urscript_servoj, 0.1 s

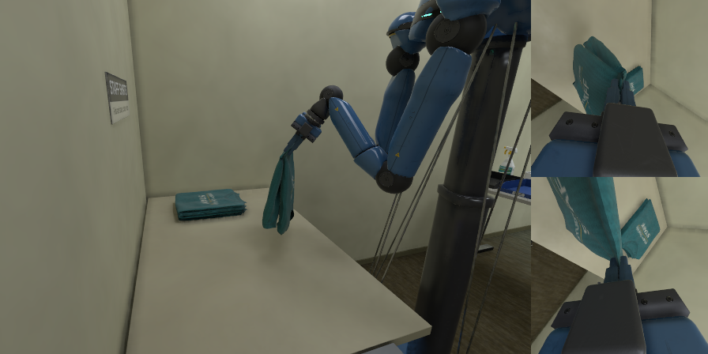R joints -2 -1 142 -1 -105 -90, 468 -207 405, 58 1 -82, 81 2 58, 6. L joints -37 7 131 -22 -108 115, 465 23 405, 58 1 -81, 81 1 58, 7. Torso joints 844. Base. Camera 362 973 571, 18 -95 -27, -98 -20 3
servoj([-0.0273, -0.0213, 2.4770, -0.0101, -1.8377, -1.5690]) # right
rq_move(239) # right
servoj([-0.6495, 0.1306, 2.2911, -0.3862, -1.8868, 2.0112]) # left
rq_move(236) # left
set_torso([0.844])
set_base([0.000, 0.000, 0.0000])

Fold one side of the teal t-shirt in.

servoj([-0.0189, -0.0138, 2.4743, 0.0271, -1.8479, -1.5972]) # right
rq_move(244) # right
servoj([-0.6693, 0.1178, 2.3111, -0.4193, -1.9170, 2.0594]) # left
rq_move(244) # left
